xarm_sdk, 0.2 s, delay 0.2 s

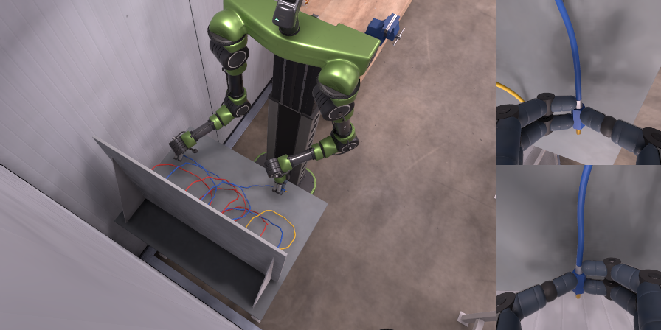R 334 -429 883, 15 -22 -96, 96 26 9, 4, tips 0 -10 127, 12 12 131, -12 12 132. L 230 139 890, 27 23 -94, -96 5 -26, 4, tips 0 10 127, 12 -10 130, -12 -11 131. Base. Camera 880 404 2692, -34 -25 -91, -53 85 -3
right.set_servo_cartesian([334.1, -428.8, 883.1, 174.8, 14.4, 103.8])
right.set_gripper_position(29)
right.move_thumb(0.0, -9.7, 126.9)
right.move_index(11.5, 11.8, 130.6)
right.move_middle(-11.5, 11.6, 131.5)
left.set_servo_cartesian([229.7, 138.8, 889.7, -164.2, 13.4, -89.4])
left.set_gripper_position(28)
left.move_thumb(0.0, 10.3, 126.8)
left.move_index(11.5, -10.4, 130.0)
left.move_middle(-11.5, -11.4, 131.3)
base.move(0.0, 0.0, 0.0)

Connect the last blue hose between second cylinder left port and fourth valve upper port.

right.set_servo_cartesian([306.3, -408.0, 916.5, 170.1, 13.1, 109.7])
right.set_gripper_position(0)
right.move_thumb(0.0, 2.3, 118.9)
right.move_index(11.5, -0.1, 124.5)
right.move_middle(-11.5, -2.4, 123.5)
left.set_servo_cartesian([213.9, 120.9, 922.3, -154.9, 11.5, -105.1])
left.set_gripper_position(0)
left.move_thumb(0.0, -2.0, 119.7)
left.move_index(11.5, 0.7, 124.0)
left.move_middle(-11.5, 1.6, 123.3)
